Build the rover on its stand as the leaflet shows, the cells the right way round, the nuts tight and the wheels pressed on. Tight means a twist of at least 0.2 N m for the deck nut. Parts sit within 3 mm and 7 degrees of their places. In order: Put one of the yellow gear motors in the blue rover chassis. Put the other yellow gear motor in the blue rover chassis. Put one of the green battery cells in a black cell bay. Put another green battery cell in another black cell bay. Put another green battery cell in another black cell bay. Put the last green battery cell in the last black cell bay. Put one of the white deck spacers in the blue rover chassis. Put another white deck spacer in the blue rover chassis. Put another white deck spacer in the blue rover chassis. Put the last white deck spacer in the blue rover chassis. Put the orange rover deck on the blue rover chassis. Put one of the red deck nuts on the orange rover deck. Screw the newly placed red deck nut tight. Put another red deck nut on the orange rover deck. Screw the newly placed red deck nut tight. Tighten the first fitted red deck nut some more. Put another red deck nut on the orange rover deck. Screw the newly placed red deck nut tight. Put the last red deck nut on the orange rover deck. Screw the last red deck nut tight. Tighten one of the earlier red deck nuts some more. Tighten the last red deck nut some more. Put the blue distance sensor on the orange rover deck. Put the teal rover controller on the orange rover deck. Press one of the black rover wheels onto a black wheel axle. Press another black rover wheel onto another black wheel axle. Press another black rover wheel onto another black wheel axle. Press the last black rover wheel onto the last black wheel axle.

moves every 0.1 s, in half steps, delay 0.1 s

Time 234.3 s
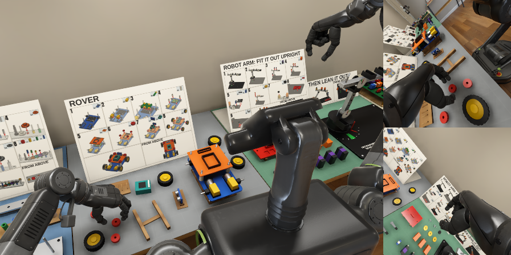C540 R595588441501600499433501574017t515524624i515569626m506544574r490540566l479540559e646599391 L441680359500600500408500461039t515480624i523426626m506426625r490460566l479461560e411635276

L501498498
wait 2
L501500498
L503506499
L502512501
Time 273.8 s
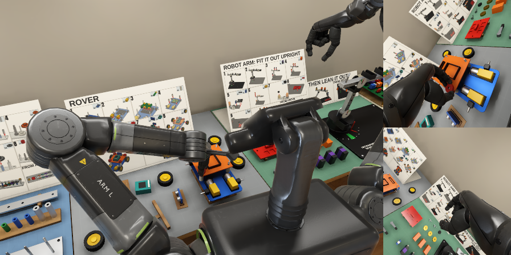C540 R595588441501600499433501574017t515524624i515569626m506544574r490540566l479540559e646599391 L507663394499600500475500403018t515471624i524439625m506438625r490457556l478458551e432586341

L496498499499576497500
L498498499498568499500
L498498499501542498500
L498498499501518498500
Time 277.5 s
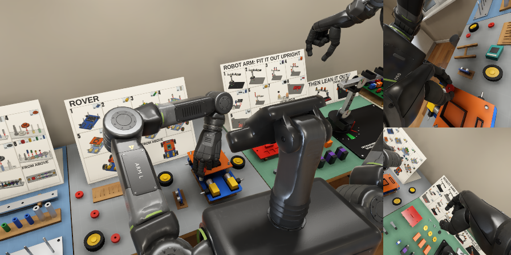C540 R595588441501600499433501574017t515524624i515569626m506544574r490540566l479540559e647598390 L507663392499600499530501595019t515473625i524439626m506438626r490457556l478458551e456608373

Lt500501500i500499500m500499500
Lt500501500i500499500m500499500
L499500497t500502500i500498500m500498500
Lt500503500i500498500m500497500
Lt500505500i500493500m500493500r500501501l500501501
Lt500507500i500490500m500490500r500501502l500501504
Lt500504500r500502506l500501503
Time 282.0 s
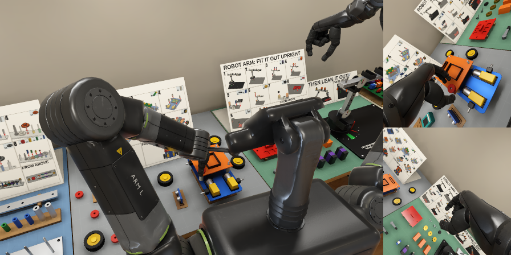C540 R595588441501600499433501574017t515524624i515569626m506544574r490540566l479540559e646599391 L507661394500600501493501400038t515480625i524427626m506426626r490460566l479461560e457562331

L500500500500398500500e513544589
L499502497500396500500e526548594
L497504497500394500500e531556598
L498510495500396500500e545546584
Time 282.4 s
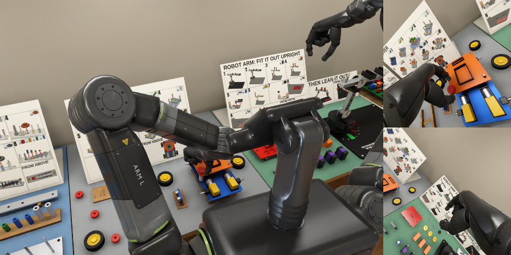C540 R595588441501600499433501574017t515524624i515569626m506544574r490540566l479540559e646599391 L507661394500600501558501418038t515480625i524427626m506426626r490460566l479461560e458570346

L498512495498404499500
L500510496497414501500
L500506496499428502500
L500504496500442500500
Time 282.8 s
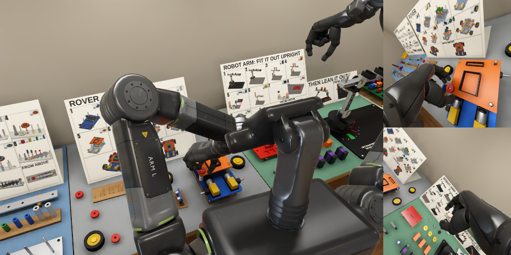C540 R595588441501600499433501574017t515524624i515569626m506544574r490540566l479540559e646599391 L506663393499600500595501468038t515480625i524427626m506426626r490460566l479461560e467576358

L497500497500460500500
L497498497500474500500
L499498497500488500500
hold
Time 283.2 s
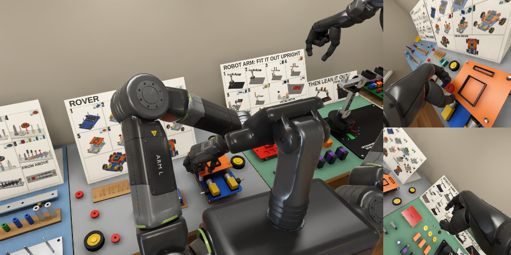C540 R595588441501600499433501574017t515524624i515569626m506544574r490540566l479540559e646599391 L506663393499600500600501493038t515480625i524427626m506426626r490460566l479461560e472577361

hold
Lt500495500i500505500m500504500
Lt500493500i500506500m500506500
Li500506500
Lt500494500i500506500m500506500
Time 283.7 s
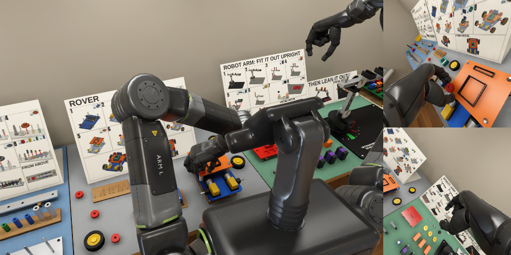C540 R595588441501600499433501574017t515524624i515569626m506544574r490540566l479540559e646599391 L506663393499600500600501494031t515476625i524431626m506430626r490460566l479461560e472578361

Lt500494500i500506500m500506500
Lt500495500i500506500m500506500
Lt500500499i500502499m500506499
Lt500495499i499503499m500502499
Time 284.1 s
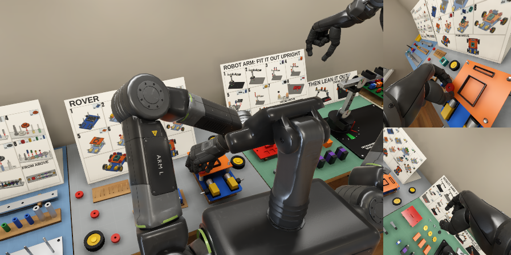C540 R595588441501600499433501574017t515524624i515569626m506544574r490540566l479540559e646599391 L506663393499600500600501494020t515472625i524436626m506436626r490460566l479461560e472578361

Lt501490497i499505498m500503498r500500499l500500499
Lt501486497i499507499m499504498r500500497l501500497
hold
Li499506498r500500497
Lt502489497i499507498r500500497l500500497
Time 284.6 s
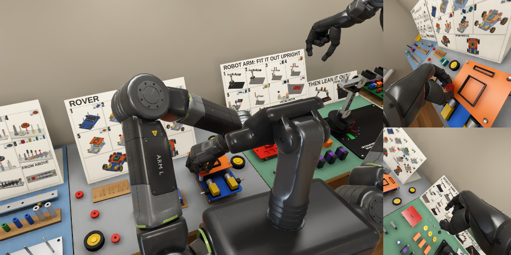C540 R595588441501600499433501574017t515524624i515569626m506544574r490540566l479540559e646599391 L506663393499600500600501494018t514470625i524437626m506437625r490460564l479461557e472578361

hold
Lt502488497r500500497
Lr500500497l500499498
hold
L497498497500508500500m500505498r500499497l500499498
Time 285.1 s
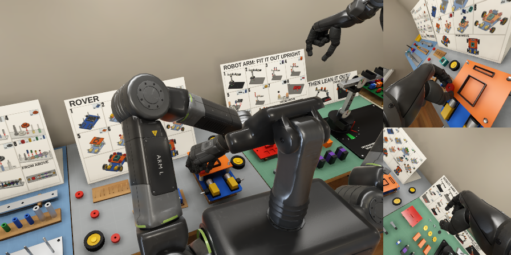C540 R595588441501600499433501574017t515524624i515569626m506544574r490540566l479540559e646599391 L506663393499600500600501494018t515470625i524437626m506437625r490460560l479460554e472578361

L499498497500516500500l500499498
L498498499500530500500t502487496
L498498499500542500500i498507497r499499499l500499499
L498498499501558498500
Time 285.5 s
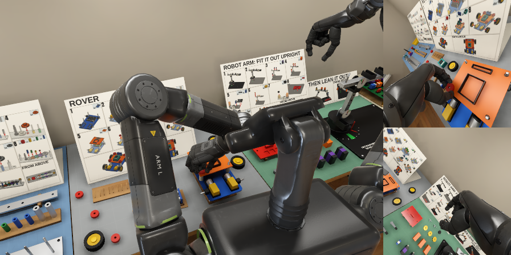C540 R595588441501600499433501574017t515524624i515569626m506544574r490540566l479540559e646599391 L506663393499600500599501483018t515470625i524438626m506438625r490459557l478459552e471577361

L498498499501570498500e461492479
L498498499500578500500t500487496i499507498r500498499
L500498500500580500500
L500498500500578500500
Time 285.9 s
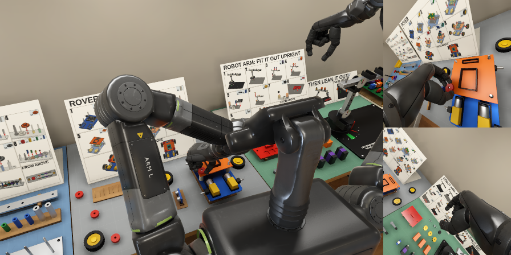C540 R595588441501600499433501574017t515524624i515569626m506544574r490540566l479540559e646599391 L506663393499600500582501443017t516470624i524438625m506438625r490458556l478458551e463576357

L498498499501578498500
L499498497502578501500e428518466
L501498498500578500500
L501498498500578500500
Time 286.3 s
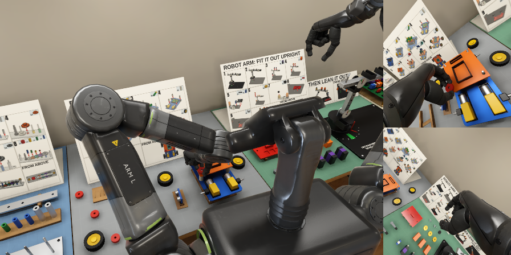C540 R595588441501600499433501574017t515524624i515569626m506544574r490540566l479540559e646599391 L507664394499600500541501409017t515471624i524438625m506438625r490457556l478458551e449579352

L501498498501578498500e424538458
L499498497501578498500t499487497m501504499
L499498497500578500500
L499498497500578500500e445538464
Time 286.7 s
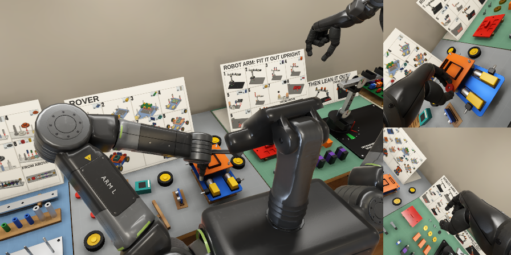C540 R595588441501600499433501574017t515524624i515569626m506544574r490540566l479540559e646599391 L507664394499600501490500401017t515470624i524438625m506438625r490457556l478458551e435586344

L499498497500578500500
L499498497501576498500
L501498498501570498500
L501498498501548498500
